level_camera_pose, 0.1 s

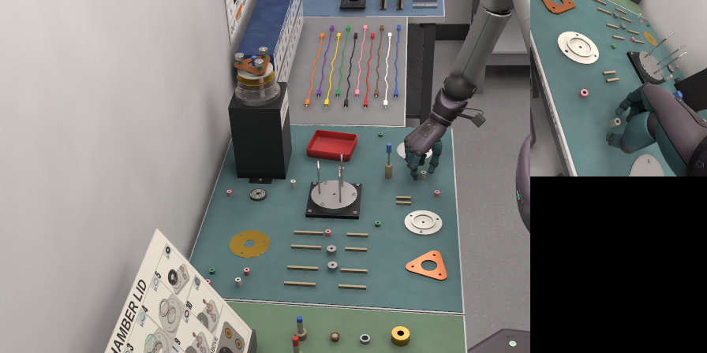R 307 1159 1525, 0 100 0, -87 0 -49, 20, tips 14 23 125, 15 71 126, 6 43 74, -10 40 66, -21 39 59. Base. Camera 1180, -5 60 80, 100 8 0
R577790631500600500413500451020t500500500i500500500m500500500r500500500l500500500 B500500500

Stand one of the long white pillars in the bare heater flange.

R577790631500600500413500451010t501507500i500494500
